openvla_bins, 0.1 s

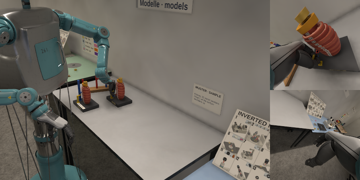R -303 206 943, 1 91 41, 97 9 -23, 65, tips 15 7 125, 21 87 126, 4 87 125. L -165 28 1636, 0 91 41, -35 38 -85, 0, tips 19 -43 123, 21 -52 124, 4 -55 126. Base. Camera 750, 0 -91 -41

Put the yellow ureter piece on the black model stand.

128 128 128 128 128 128 174 128 128 128 128 128 128 128 128 128 128 127 128 128 128 128 0 128 131 129 128 126 129 128 127 129 128 128 128
